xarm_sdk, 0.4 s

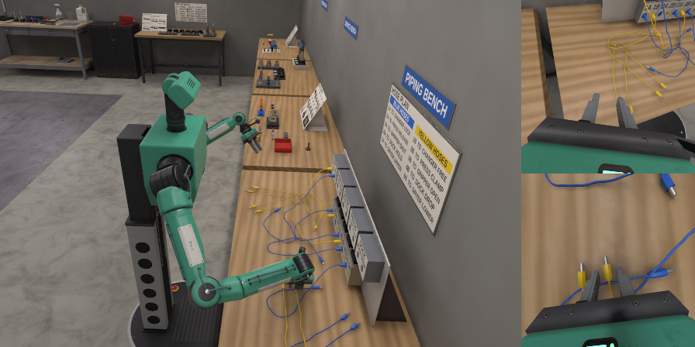R 555 -273 15, -3 42 -91, 100 5 0, 32. L 383 554 219, 55 -27 -79, -44 -90 0, 33. Base. Camera 387 -1402 1184, 1 87 -50, 100 1 3
right.set_servo_cartesian([555.5, -272.5, 15.1, -179.8, -24.8, 93.0])
right.set_gripper_position(249)
left.set_servo_cartesian([382.7, 553.8, 219.0, 179.7, -38.1, -25.6])
left.set_gripper_position(253)
base.move(0.0, 0.0, 0.0)

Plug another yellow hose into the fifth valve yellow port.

right.set_servo_cartesian([555.0, -271.9, 13.3, -179.9, -25.2, 93.0])
right.set_gripper_position(4)
left.set_servo_cartesian([382.7, 553.7, 219.0, 179.7, -38.1, -25.6])
base.move(0.2, 0.0, 0.0)
